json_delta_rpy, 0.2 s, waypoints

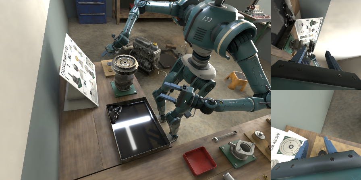R 587 -313 89, 51 -43 -75, -83 -49 -27, 52. L 415 266 222, 73 -68 0, -3 -3 100, 66. Base. Camera 766 667 699, -31 -64 -70, -93 34 11

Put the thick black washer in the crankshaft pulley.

{"right": {"position": {"x": -10.7, "y": 3.0, "z": -4.0}, "rotation": {"roll": 7.5, "pitch": 16.9, "yaw": 0.1}}, "left": {"position": {"x": 0.0, "y": 0.1, "z": 0.0}}}
